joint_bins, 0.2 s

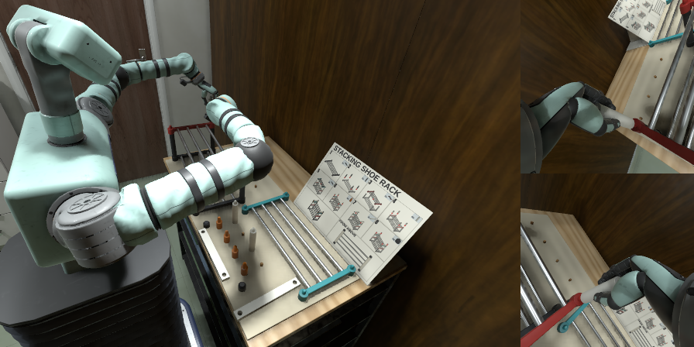R joints 103 20 -77 86 87 -90 104, 499 127 268, 2 1 -100, 97 26 2, 14, tips 13 24 104, 20 49 106, 5 51 106. L joints 50 89 -41 70 138 -73 -20, 521 518 263, 2 -2 -100, -87 49 -3, 14, tips 12 -25 104, 20 -51 105, 6 -52 105. Torso joints 280. Base. Camera 125 -619 783, 41 69 -60, 88 -47 7

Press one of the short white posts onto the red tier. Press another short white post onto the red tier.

128 128 128 128 128 128 128 0 128 128 128 128 128 128 128 128 128 128 128 128 127 128 128 127 0 128 128 128 128 128 128 128 128 128 128 128 128 128
